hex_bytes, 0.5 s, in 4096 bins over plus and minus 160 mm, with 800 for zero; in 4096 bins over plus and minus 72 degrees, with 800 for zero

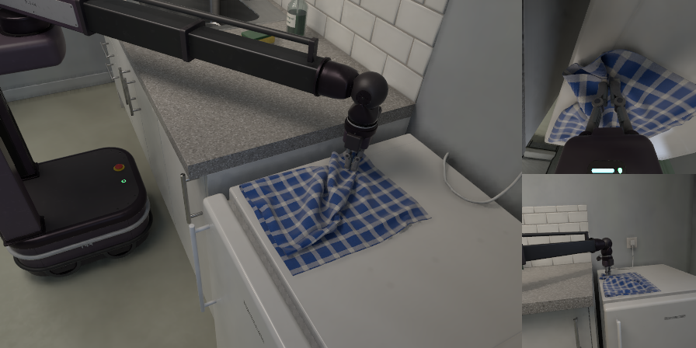R 226 608 723, -1 100 0, 87 0 -50, 3. Camera 1473, 2 66 75, 100 -3 0

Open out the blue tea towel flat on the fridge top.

80B80E7F57207E3802FFF
